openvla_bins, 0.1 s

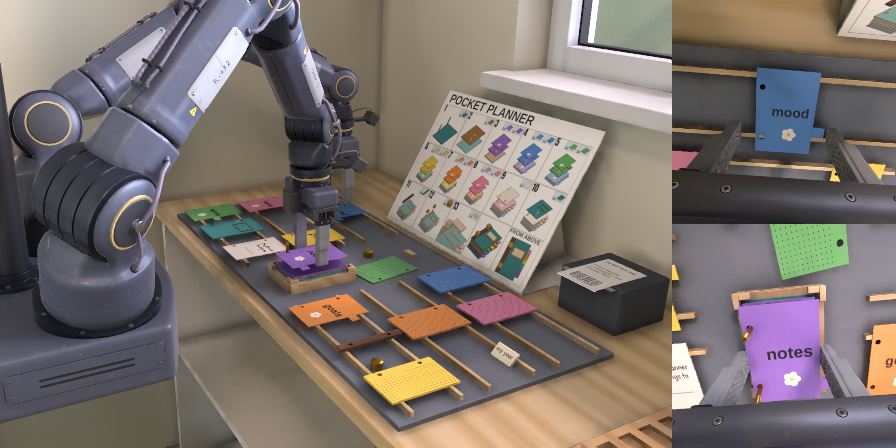R -43 45 1282, -1 94 34, 48 31 -82, 69. L 1 -72 1576, -1 94 35, 48 31 -82, 83. Base. Camera 552, 1 -94 -35

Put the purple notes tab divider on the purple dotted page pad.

128 130 129 128 128 128 141 128 128 128 128 128 128 193 128 128 128
